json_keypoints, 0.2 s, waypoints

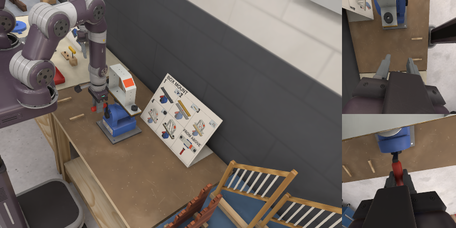R 335 -99 201, -1 0 -100, 1 -100 0, 23. L 430 155 320, 0 -31 -95, -97 23 -8, 46. Base. Camera -134 -985 1113, 55 50 -67, 77 -62 18
{"right": {"points": [335.5, -98.9, 321.0, 334.6, -77.5, 201.0, 334.9, -120.8, 201.1]}, "left": {"points": [429.4, 192.8, 434.4, 397.8, 163.2, 317.7, 462.1, 147.7, 323.1]}, "base": [0.0, 0.0, 0.000]}

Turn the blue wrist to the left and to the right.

{"right": {"points": [336.2, -88.8, 319.2, 335.5, -70.8, 199.2, 335.8, -107.0, 199.2]}, "left": {"points": [429.1, 191.9, 434.6, 397.6, 162.1, 317.9, 461.9, 146.6, 323.3]}, "base": [0.1, -0.3, -0.001]}
